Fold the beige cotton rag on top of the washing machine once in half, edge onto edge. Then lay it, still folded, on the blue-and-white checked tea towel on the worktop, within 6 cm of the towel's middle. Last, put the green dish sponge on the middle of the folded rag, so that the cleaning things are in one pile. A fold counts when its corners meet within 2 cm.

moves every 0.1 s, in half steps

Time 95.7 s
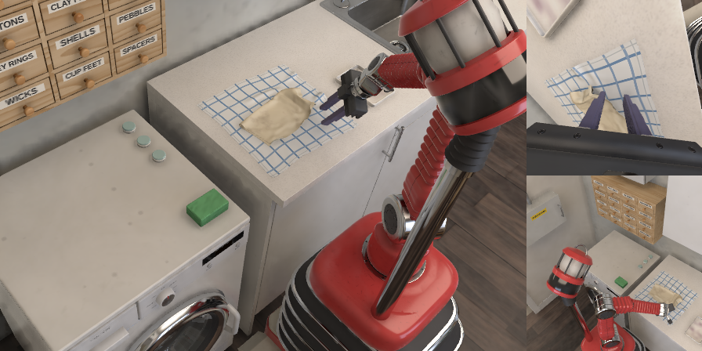C549 R574794568460587529509535407039

R470494477497480486500
R463492472497472483485
R460490470495468482500
R459492467495468479493
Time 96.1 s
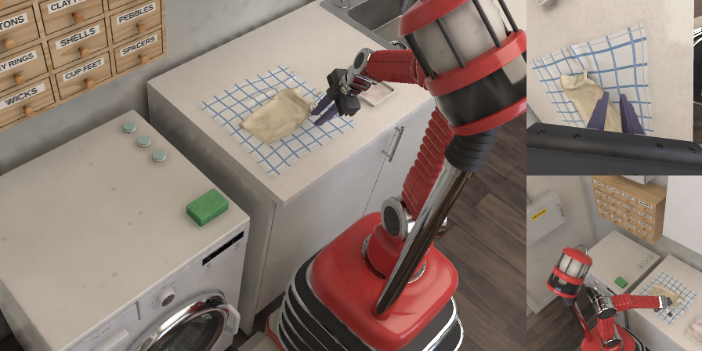C549 R567793563466592520529531409024

R459492467495468479500
R458490469496468481494
R460490470495468482500
R461490468495468482496
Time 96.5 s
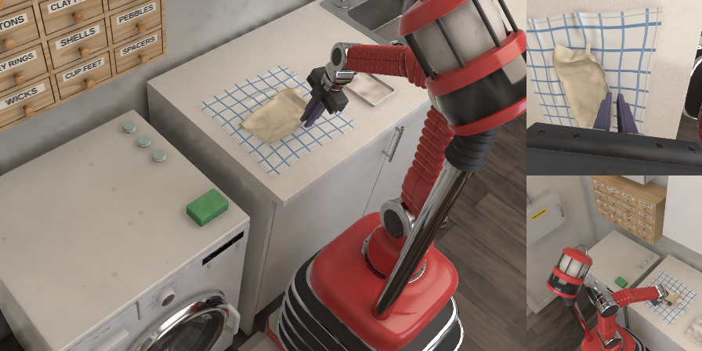C549 R559792556476596511552522418012

R461490468496468481500
R458490469496468481494
R455492467494468481500
R449494465494470481500
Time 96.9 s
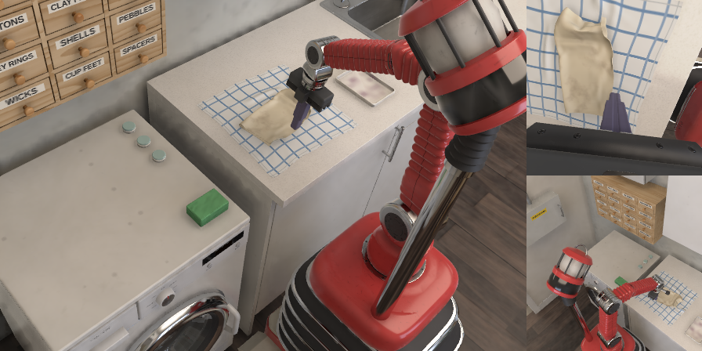C549 R550790550488599504572511432000

R437502462495472482500
R431512460496474485500
R447522468497482491500
R469524481499490494500
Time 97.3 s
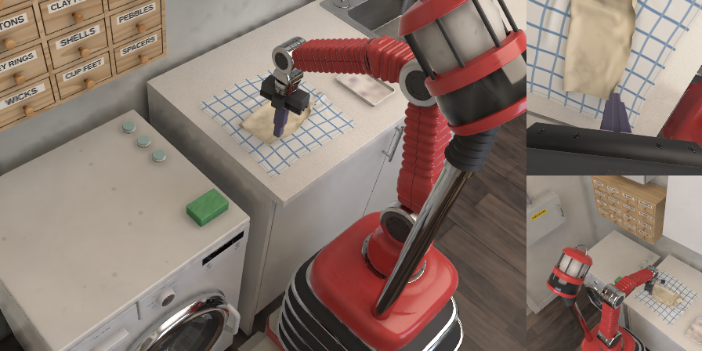C549 R538792542499600500584501445000

R488516492
hold
R500498500
hold
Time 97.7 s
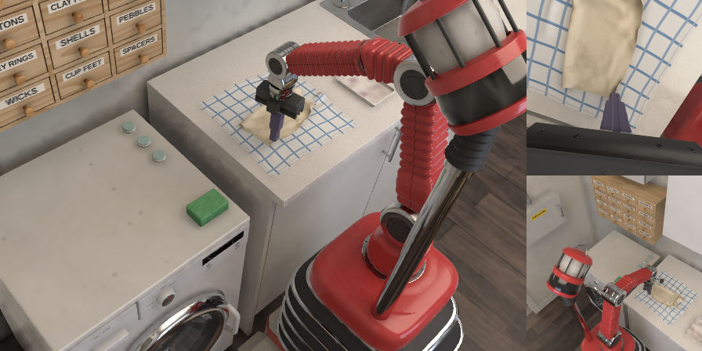C549 R536795542500600500584500446000

hold
R500502500
R498506499
R498510499
R500510500
